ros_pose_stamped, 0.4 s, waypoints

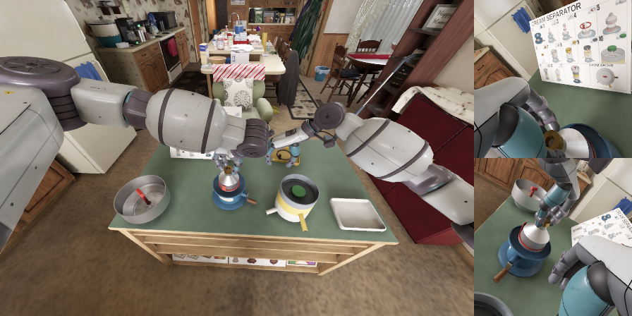R 649 -176 979, 0 0 -100, 26 97 0, 56, tips 21 20 153, 30 96 155, 6 96 154. L 617 33 974, 0 0 -100, -64 -77 0, 27, tips 22 -34 153, 30 -81 154, 6 -82 154. Base. Head 0 45. Camera 191 0 1458, 71 0 -71, 0 -100 0
right_pose: {position: {x: 0.6492, y: -0.1764, z: 0.9795}, orientation: {x: 0.129, y: 0.992, z: 0.001, w: 0.001}}
right_gripper: {position: 0.0558}
right_thumb: {thumb_x: 0.0214, thumb_y: 0.0199, thumb_z: 0.1532}
right_index: {index_x: 0.0299, index_y: 0.0962, index_z: 0.1548}
right_middle: {middle_x: 0.0059, middle_y: 0.0959, middle_z: 0.1543}
left_pose: {position: {x: 0.6171, y: 0.0329, z: 0.9740}, orientation: {x: -0.940, y: 0.341, z: 0.000, w: 0.001}}
left_gripper: {position: 0.0269}
left_thumb: {thumb_x: 0.0221, thumb_y: -0.0344, thumb_z: 0.1527}
left_index: {index_x: 0.0303, index_y: -0.0814, index_z: 0.1541}
left_middle: {middle_x: 0.0056, middle_y: -0.0820, middle_z: 0.1541}
base: {forward: 0.0000, left: 0.0000, turn_left: 0.000}
head: {pan: 0.002, tilt: 0.784}

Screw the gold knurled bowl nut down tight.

right_pose: {position: {x: 0.6491, y: -0.1760, z: 0.9795}, orientation: {x: 0.129, y: 0.992, z: 0.001, w: 0.001}}
right_gripper: {position: 0.0560}
right_middle: {middle_x: 0.0059, middle_y: 0.0962, middle_z: 0.1540}
left_pose: {position: {x: 0.6172, y: 0.0333, z: 0.9739}, orientation: {x: -0.897, y: 0.442, z: 0.001, w: 0.003}}
left_gripper: {position: 0.0120}
left_thumb: {thumb_x: 0.0242, thumb_y: -0.0618, thumb_z: 0.1437}
left_index: {index_x: 0.0290, index_y: -0.0653, index_z: 0.1486}
left_middle: {middle_x: 0.0062, middle_y: -0.0724, middle_z: 0.1506}
